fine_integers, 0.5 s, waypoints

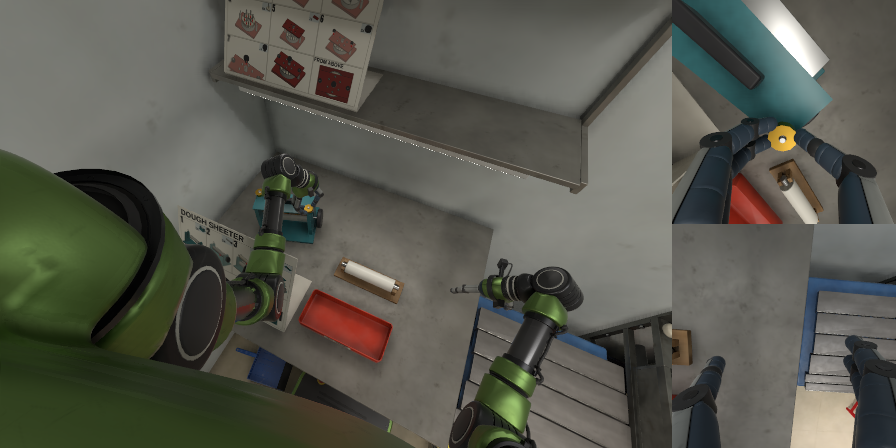R 518 -238 1003, 17 0 -98, 17 -98 3, 126, tips 0 -75 146, 12 74 147, -12 74 147. L 573 369 1022, 0 0 -100, 84 -54 0, 19, tips 0 19 144, 12 -16 146, -12 -19 146. Base. Head 26 57. Camera 99 33 1808, 48 23 -84, 44 -90 0
51803,-23827,100326,31021,2716,2722,12610,0,-7485,14559,1151,7365,14673,-1151,7364,14674,57286,36929,102165,-27523,-15084,34,1919,0,1892,14389,1152,-1557,14588,-1151,-1918,14646,0,0,0,4505,9990

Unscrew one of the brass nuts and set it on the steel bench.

51768,-23866,100335,31032,2715,2736,12610,0,-7483,14560,1151,7361,14675,-1152,7361,14675,57272,36776,102474,-23996,-20301,22,448,0,-1347,12533,1152,987,13334,-1152,1091,13198,9,-7,-1,4477,9987
